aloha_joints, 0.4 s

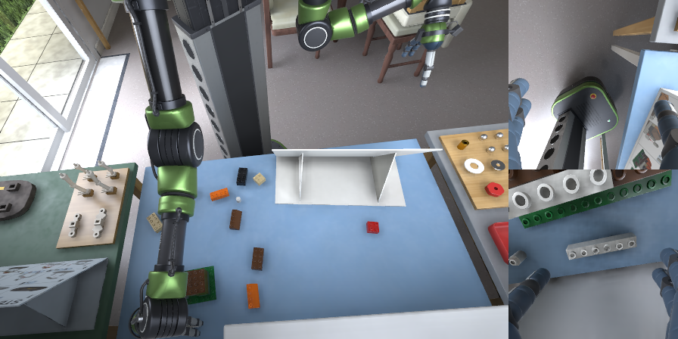R joints 39 23 58 -40 -78 -81, 448 -610 70, 7 -4 -100, 62 79 1, 111, tips 0 -55 145, 12 76 146, -12 71 147. L joints 54 -7 120 42 -107 105, 328 441 217, 0 0 -100, 82 -58 0, 126, tips 0 75 145, 12 -74 147, -12 -74 147. Torso joints 719. Base. Camera 634 -374 863, -46 24 -86, 60 79 -10
[0.948, -0.123, 2.088, 0.738, -1.863, 1.839, 1.00, 0.000, 0.075, 0.145, 0.012, -0.074, 0.147, -0.012, -0.074, 0.147, 0.687, 0.393, 1.009, -0.703, -1.361, -1.421, 0.88, 0.000, -0.055, 0.145, 0.012, 0.076, 0.146, -0.012, 0.071, 0.147, 0.719, 0.000, 0.000, 0.000]

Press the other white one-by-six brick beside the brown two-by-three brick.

[0.947, -0.123, 2.087, 0.738, -1.863, 1.839, 1.00, 0.000, 0.075, 0.145, 0.012, -0.074, 0.147, -0.012, -0.074, 0.147, 0.686, 0.421, 0.903, -0.712, -1.307, -1.368, 0.88, 0.000, -0.055, 0.145, 0.012, 0.076, 0.146, -0.012, 0.071, 0.147, 0.719, 0.000, 0.000, 0.000]
